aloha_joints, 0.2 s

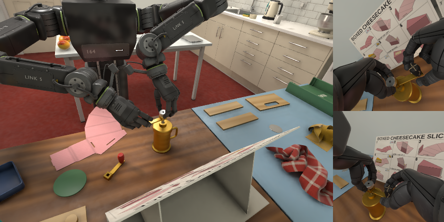R joints 84 32 -94 101 71 -29 73, 523 71 957, -23 67 -71, 94 33 0, 23, tips 13 22 105, 20 57 105, 5 58 105, -8 34 56, -18 33 51. L joints 119 32 -124 116 69 -74 112, 514 133 959, -2 -2 -100, -90 -43 2, 18, tips 10 -23 104, 20 -53 105, 5 -53 105, -8 -33 49, -18 -34 44. Torso joints 680. Base. Camera 957 -39 1316, -74 30 -59, 33 94 7
[2.071, 0.553, -2.163, 2.022, 1.201, -1.295, 1.962, 0.22, 0.010, -0.023, 0.104, 0.020, -0.053, 0.105, 0.005, -0.053, 0.105, -0.008, -0.033, 0.049, -0.018, -0.034, 0.044, 1.462, 0.558, -1.638, 1.761, 1.245, -0.508, 1.280, 0.29, 0.013, 0.022, 0.105, 0.020, 0.057, 0.105, 0.005, 0.058, 0.105, -0.008, 0.034, 0.056, -0.018, 0.033, 0.051, 0.680, 0.000, 0.000, 0.000]

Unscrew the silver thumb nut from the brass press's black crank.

[2.146, 0.280, -2.297, 1.809, 1.574, -1.434, 2.410, 0.04, 0.016, -0.037, 0.100, 0.019, -0.047, 0.103, 0.004, -0.048, 0.102, -0.008, -0.034, 0.048, -0.018, -0.034, 0.044, 1.462, 0.557, -1.638, 1.758, 1.248, -0.507, 1.278, 0.28, 0.012, 0.021, 0.105, 0.020, 0.057, 0.106, 0.005, 0.057, 0.105, -0.009, 0.034, 0.056, -0.018, 0.034, 0.050, 0.680, 0.000, 0.000, 0.000]
